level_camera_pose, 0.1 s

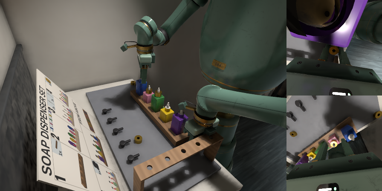R 14 329 657, 0 100 0, -11 0 99, 45. L 212 466 398, 0 100 0, 88 0 48, 29. Base. Camera 493, 2 54 84, 100 -4 0
R504582414500600500489500599045 L553616350500600500588500548029 B500500500

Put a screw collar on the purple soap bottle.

R494583417500600500477500597045 L553616350500600500588500548000
